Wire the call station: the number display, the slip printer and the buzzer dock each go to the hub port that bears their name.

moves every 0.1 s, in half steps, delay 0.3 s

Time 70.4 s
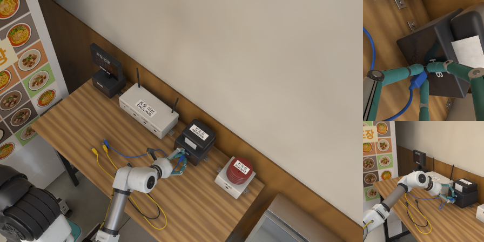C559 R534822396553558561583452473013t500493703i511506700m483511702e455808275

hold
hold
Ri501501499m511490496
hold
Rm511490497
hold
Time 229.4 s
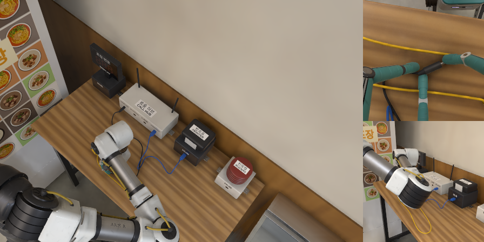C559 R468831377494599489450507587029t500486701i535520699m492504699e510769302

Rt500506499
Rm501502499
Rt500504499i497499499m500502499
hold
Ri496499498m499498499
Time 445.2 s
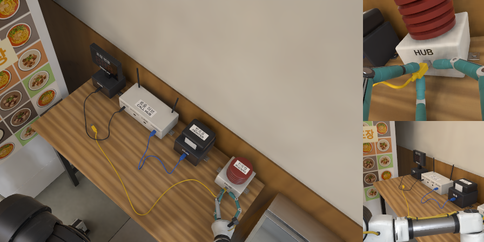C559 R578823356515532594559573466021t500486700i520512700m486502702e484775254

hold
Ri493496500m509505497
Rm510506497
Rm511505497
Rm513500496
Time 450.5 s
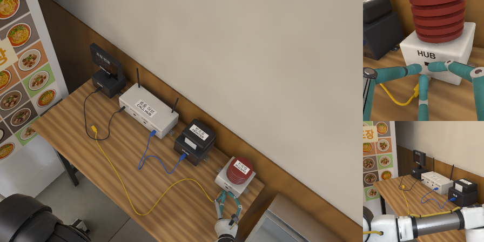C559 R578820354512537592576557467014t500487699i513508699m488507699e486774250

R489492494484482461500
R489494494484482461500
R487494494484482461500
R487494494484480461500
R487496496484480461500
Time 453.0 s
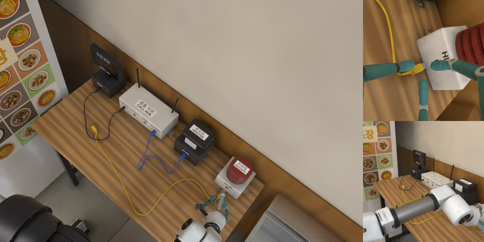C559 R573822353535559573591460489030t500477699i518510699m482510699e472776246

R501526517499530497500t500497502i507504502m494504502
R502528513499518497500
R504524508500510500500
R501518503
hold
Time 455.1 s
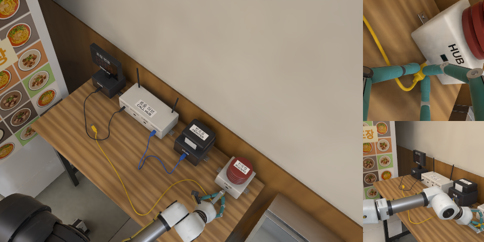C559 R575830356553559561585460465009t500487699i506503696m490509699e456781269

Rt500505500i508504501m508488496
Ri506503501
hold
hold
hold
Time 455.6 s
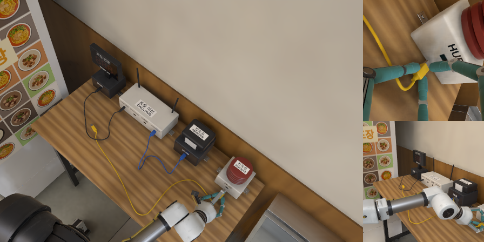C559 R575830356553559561584460465018t500487701i516509696m487506702e456781269

R496492499
R496486499
R493478496
R492468493
R489462488
R487458487
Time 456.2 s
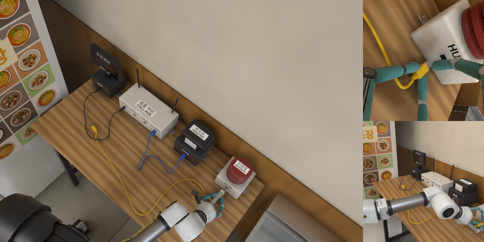C559 R575829356553559561585460465020t500486702i519511696m487505702e456781269

R487462487
R489470488
R492480491
R495488496
hold
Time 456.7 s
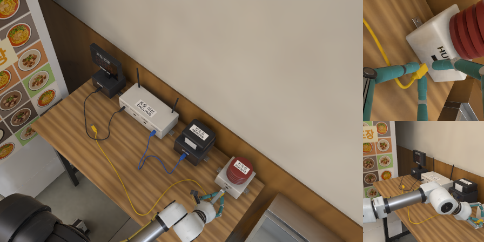C559 R573822354553559561584460465020t500486702i519511696m487505702e453781266

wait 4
R498496499
hold
hold
R504490499494486500500
R510486501489472502500
R517482506485462506500
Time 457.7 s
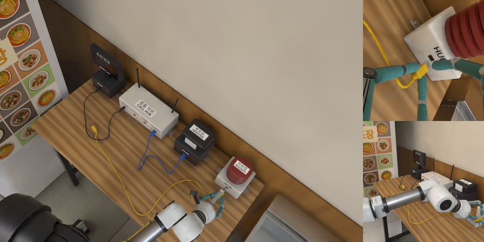C559 R573820353553559561585460465020t500486702i519511696m487505702e453781266

R518484510486464510500
R512488508489474509500
hold
R497494501
hold
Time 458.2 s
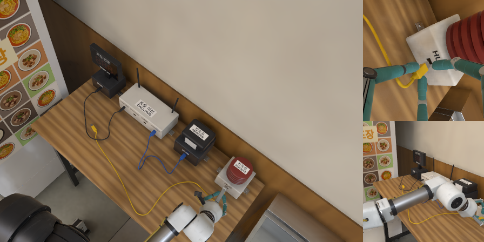C559 R575818355539565565591461485020t500486702i519511696m487505702e472779257

hold
hold
R502500501498500499500
R505502504
R507504504
R507504504498500499500
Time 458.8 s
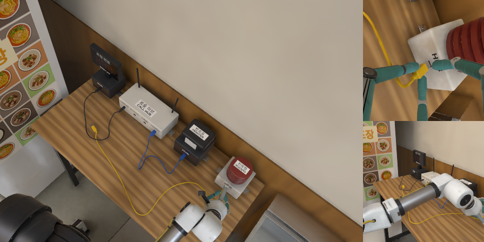C559 R575818355536567565592462489020t500486702i519511696m487505702e474778256

R505504504
R502504501501502498500
R499504502503504497500
R497502501506506496500
R495500503508510494500
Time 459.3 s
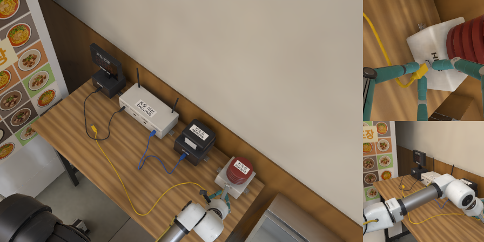C559 R576819356536568564592461490020t500486702i519511696m487505702e475778257

R495500503511514493500
R494502504511514491500
R494502504509512492500
R496502507506510494500
R498500506506506496500
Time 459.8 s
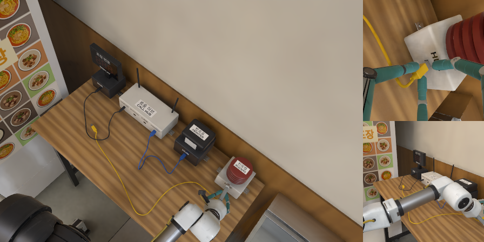C559 R577820356541565565590460484020t500486702i519511696m487505702e471779259

R498498506503504497500
hold
hold
hold
R499500502505498497500
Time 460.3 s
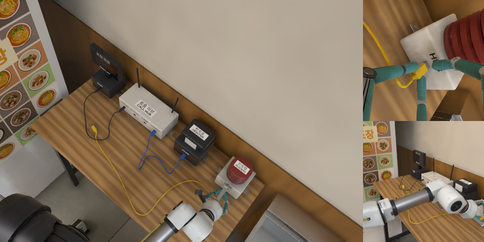C559 R577821357547560565587457476021t500485702i519511696m487504702e464781262

R500502500508498494500
R500504500511498491500
R501504503510498491500
R503504505509498492500
hold
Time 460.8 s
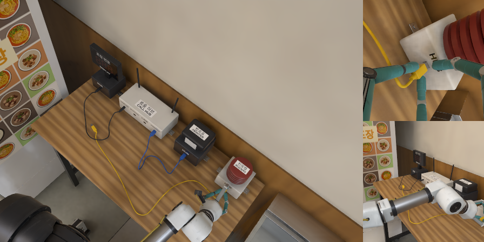C559 R577821357548557566586456475021t500485702i519511696m486504702e463780261

hold
Rm510502497
Rm513503497
Rm515502496
R501496503501498498500t500505499m513497496
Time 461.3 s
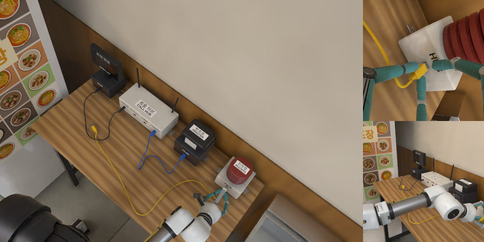C559 R577821357550552569585454474021t500485702i519511696m487504701e463780259

R499496502t500505500m509491496
Rm504487497
hold
Rt500496496i496498503m487500500
Rt500492495i498499503m483502500
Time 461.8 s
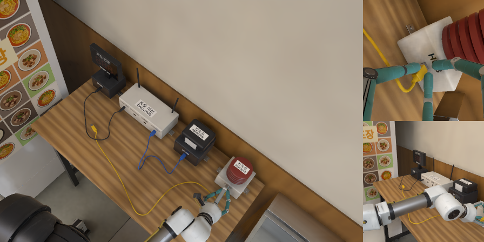C559 R578821358550552570585454474017t500487702i519511696m497510699e463780259

Rt500492495m481502500
Rt500496499m489501500
Rt500501501m501500500
Rt500502502m505500500
R496500494502496494500
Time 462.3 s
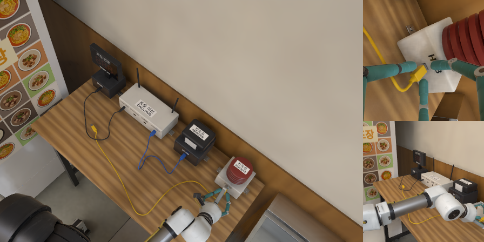C559 R577821358549552570585454474029t500479698i517510699m481510699e464780259

R490504486506488483500
R486510478508482471500
R484512473510478463500
R484512473511476461500
R486510474513474462500
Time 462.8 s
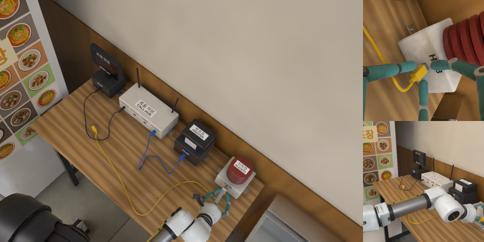C559 R577822358549550571584451476027t500480700i517510699m482510699e464780256

R487510475510478470500
R492506480506486481500
hold
R494498498501498496500
hold
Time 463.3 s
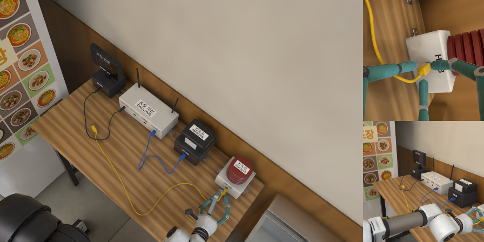C559 R574823353547530583571432485027t500480700i517510699m482510699e480768231

hold
Rt500499500
Rt500502500i498499500
Rt500505500i496498501m506497500
Ri496498501
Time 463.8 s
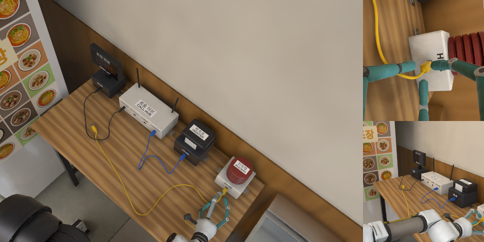C559 R574824352546528584570430485027t500480700i517510699m482510699e481767229

Rt500506500i495497501m506496500
Rt500506500i494496500m506496500
Rt500507500i493496499m507496499
Rt500507499m507496498
Rt500506499
R497496501m506497498
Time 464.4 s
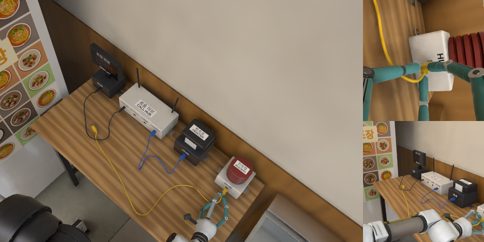C559 R574824352546528584570430485008t500489700i509505700m491505699e482767229

Rt500506499m508495498
Rt500508498
Rt500509497m508493497
Rt500510496m509492496
Rm509491496
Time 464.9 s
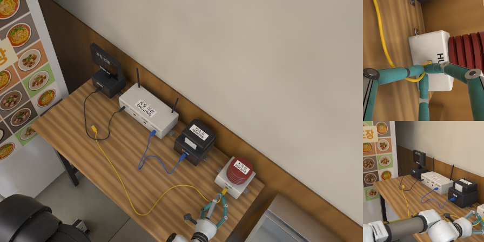C559 R574824352546529584570430486002t500494700i507504700m493505699e481767229

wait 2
R501496504
R504494508497500501500
R507494511
R509494516
R513494519t500502499m505496498
R514492522t500503498m508493496
R514492522t500505498m509492496
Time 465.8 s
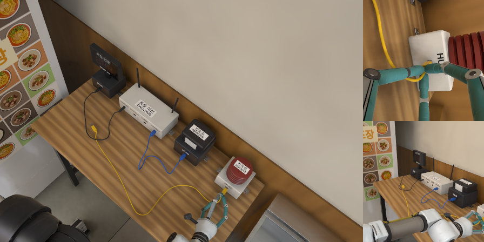C559 R574823353546530584570430486001t500495699i507504700m494505699e481768230

R512492521t500508498m510493496
R511494516
R516494516t500507499m510495496
R515496518
hold
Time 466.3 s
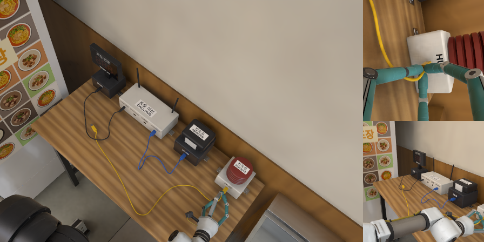C559 R575823354545530584571431487002t500493699i507504700m494503698e482768232

R510496514
R504496508
R496496501m500501502
R491496497m502500502
R492496497i496498499m503498501
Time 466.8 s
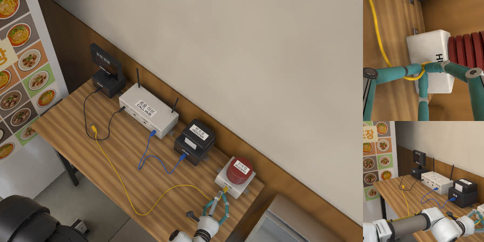C559 R576823354545530584571431487003t500490701i509503699m497501696e483768232

R494496498t500507498i497498499m504496500
Ri497498499m505493498
Rm506491497
hold
hold
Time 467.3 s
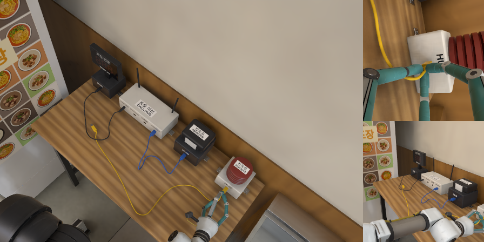C559 R575824354546530584570430486003t500492700i509505701m497504699e482768231

hold
R496496501
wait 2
R496496501t500499499i499500499m495501500
Rt500493499i504503498m489505500
R494496500t500485499i510506498m482508500
R496496501t500482499i514508499m484509500
Rt500486499i509505500m492505500
Rt500495500m499501500
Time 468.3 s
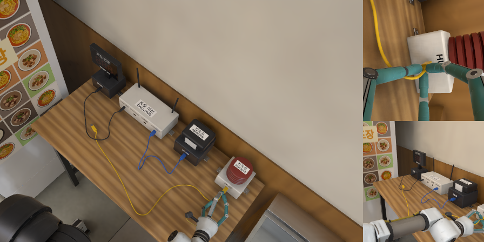C559 R575823354546530584570430486007t500490700i509506700m492505699e481768231

Rt500501501i500500501
R497496497t500503501
R492492493t500503500
R480480483t500502500
R467466474
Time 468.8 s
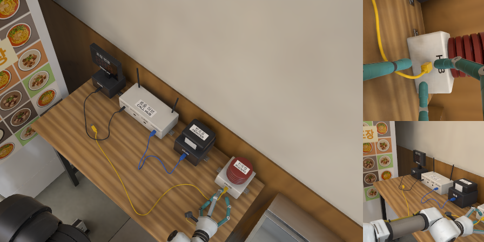C559 R574823354546530584570430486038t500473699i522513699m479512699e481768231

R453442471500496500500
R442426478497490501500
R430420502492478504500
R418424523489468507500
R409434543486458510500e578442450
